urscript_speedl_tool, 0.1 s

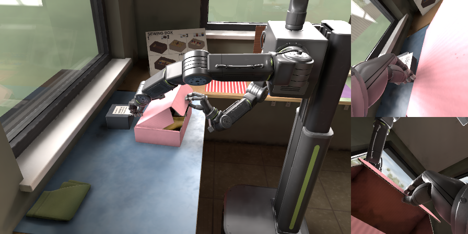R 46 593 1109, -97 -10 21, 10 -100 -2, 8, tips 13 25 106, 18 44 106, 3 47 106, -10 45 102, -23 41 92. L -168 657 1092, -5 100 7, 48 9 -87, 0, tips 11 -56 95, 17 -36 103, 3 -39 102, -10 -42 102, -23 -44 91. Base. Camera 753, -1 52 85, 100 1 0

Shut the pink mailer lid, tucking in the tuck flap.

speedl(in_tool([0.000, 0.000, 0.000, 0.00, 0.00, 0.00]), a=5) # right
rq_move(255) # right
set_thumb([0.000, 0.000, 0.000]) # right
set_index([0.000, 0.000, 0.000]) # right
set_middle([0.000, 0.000, 0.000]) # right
set_ring([0.000, 0.000, 0.000]) # right
set_little([0.000, 0.000, 0.000]) # right
speedl(in_tool([0.000, 0.000, 0.000, 0.00, 0.00, 0.00]), a=5) # left
rq_move(255) # left
set_thumb([0.000, 0.000, 0.000]) # left
set_index([0.000, 0.000, 0.000]) # left
set_middle([0.000, 0.000, 0.000]) # left
set_ring([0.000, 0.000, 0.000]) # left
set_little([0.000, 0.000, 0.000]) # left
set_base([0.000, 0.000, 0.00])
